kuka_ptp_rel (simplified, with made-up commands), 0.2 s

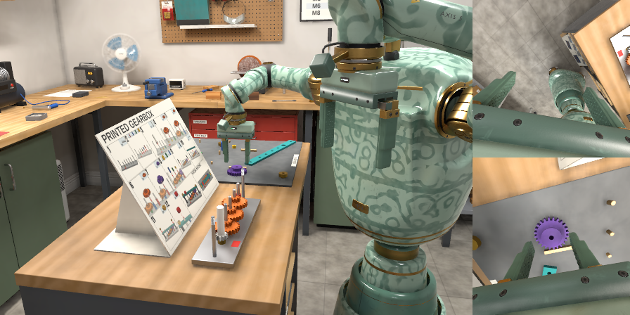R joints 78 93 -73 135 120 -104 26, 324 -382 57, -1 0 -100, 76 -65 0, 57. L joints 136 50 -102 90 164 -135 91, 486 305 295, 0 0 -100, 0 -100 0, 110. Torso joints 285. Base. Camera 932 771 490, -44 -84 -31, -88 47 -3

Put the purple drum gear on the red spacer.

R: PTP_REL {A1 -0.10, A2 0.15, A3 -0.12, A4 -0.04, A5 -0.22, A6 0.27, A7 -0.30}
